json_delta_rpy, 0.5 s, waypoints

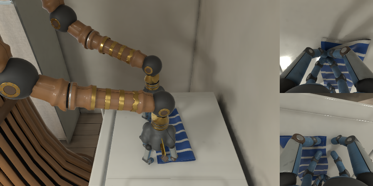R 598 -150 21, -6 7 -100, -79 60 9, 52, tips 0 -37 177, 34 0 179, 0 34 179, -34 0 179. L 586 58 15, 0 -2 -100, 62 79 -2, 3, tips 0 13 175, 8 2 171, 0 -10 173, -12 -2 174. Camera 583 -698 768, -5 78 -62, 100 3 -5

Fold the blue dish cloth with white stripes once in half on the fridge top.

{"right": {"position": {"x": -0.7, "y": 0.1, "z": -7.2}, "rotation": {"roll": -4.6, "pitch": -0.3, "yaw": 0.0}, "grip": 0.11, "thumb": {"thumb_x": 0.0, "thumb_y": 14.9, "thumb_z": -5.7}, "index": {"index_x": -26.2, "index_y": 0.0, "index_z": -13.0}, "middle": {"middle_x": 0.0, "middle_y": -26.1, "middle_z": -13.1}, "ring": {"ring_x": 27.1, "ring_y": 0.2, "ring_z": -13.7}}, "left": {"position": {"x": -10.2, "y": 2.0, "z": 4.9}, "rotation": {"roll": -5.0, "pitch": 2.2, "yaw": -0.1}, "grip": 0.20, "thumb": {"thumb_x": 0.0, "thumb_y": 17.8, "thumb_z": 4.6}, "index": {"index_x": 18.4, "index_y": -1.5, "index_z": 7.3}, "middle": {"middle_x": 0.1, "middle_y": -15.9, "middle_z": 6.3}, "ring": {"ring_x": -14.0, "ring_y": 1.9, "ring_z": 4.9}}}
